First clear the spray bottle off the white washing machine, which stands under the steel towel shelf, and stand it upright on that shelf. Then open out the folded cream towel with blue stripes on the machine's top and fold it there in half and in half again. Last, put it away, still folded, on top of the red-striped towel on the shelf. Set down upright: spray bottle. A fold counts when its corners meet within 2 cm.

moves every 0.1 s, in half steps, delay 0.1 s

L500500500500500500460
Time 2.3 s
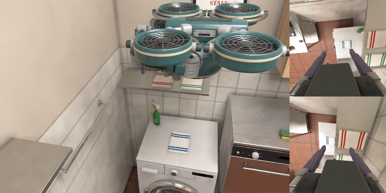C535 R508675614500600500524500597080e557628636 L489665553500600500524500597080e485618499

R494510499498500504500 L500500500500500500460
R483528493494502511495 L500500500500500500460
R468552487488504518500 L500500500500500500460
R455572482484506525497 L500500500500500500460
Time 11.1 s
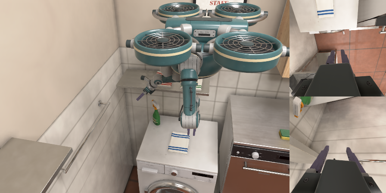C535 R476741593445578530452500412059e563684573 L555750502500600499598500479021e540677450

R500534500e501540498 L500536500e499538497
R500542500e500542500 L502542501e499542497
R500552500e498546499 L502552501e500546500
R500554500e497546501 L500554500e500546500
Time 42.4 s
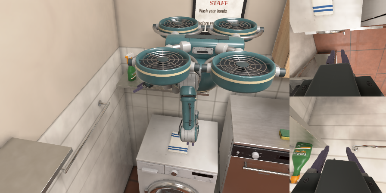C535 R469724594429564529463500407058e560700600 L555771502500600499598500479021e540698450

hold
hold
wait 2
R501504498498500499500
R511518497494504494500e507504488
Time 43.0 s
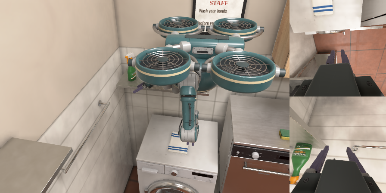C535 R469724594429564529463500407061e560700600 L555771502500600499598500479021e540698450

R531544494486512488500e516512470
R557574488477520476500e529518447
R585602478469528465500e540522426
R614618467462536457500e549518411
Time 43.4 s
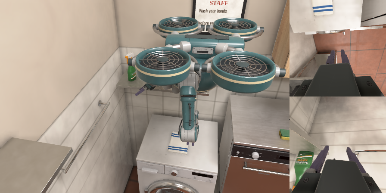C535 R477735592440575527454494411061e566703591 L555771502500600499598500479021e540697450

R644628453460540448500e555510400
R664624442458542443500e556498398
R672608432460538444500e552490405
R660582428466534450500e543484417
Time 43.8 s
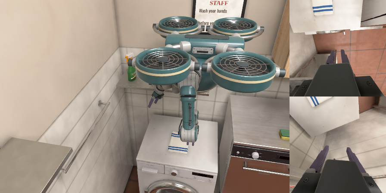C535 R506760583477596514429493430061e577704572 L555771502500600499598500479021e540697450

R633554436473526458500e531482435
R588530455481518472500e518486459
R541514479492510486500e506494481
R513504493
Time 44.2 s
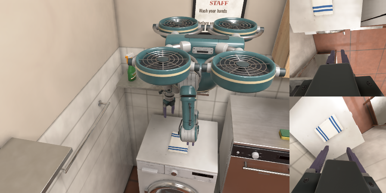C535 R530770572502600499418502443061e582701562 L555771502500600499598500479021e540698450

hold
hold
hold
L500502500
R499506502 L500506500
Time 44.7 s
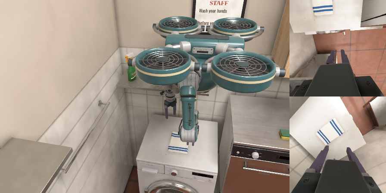C535 R530770571503600499418502443061e582701562 L555771502500600499598500479021e540698450

R499516502e497516501 L500514500e498514499
R500526500e497530501 L500526500e499528497
R498534499e500540500 L500536500e499538497
R500542500e499542502 L500544500e501542498
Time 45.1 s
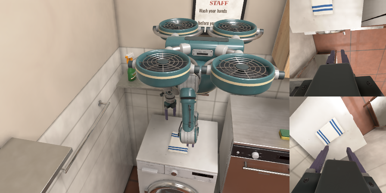C535 R530775571503600499418502443061e582706562 L555776502500600499598500479021e540702450

R500554500e497546501 L500552500e500544500
R500556500e497546501 L500554500e500546500
R500552500e497546501 L500552500e499544502
R500546500e499546502 L499548502e500544500
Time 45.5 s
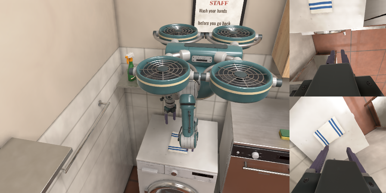C535 R530784571503600499418502443061e582712562 L555785502500600499598500479021e541709451

R500544500e499544502 L502544501e498544499
R500542500e500544500 L502540501e499542497
R500544500e500544500 L500542500e499542497
R500542500e500544500 L500544500e499544497
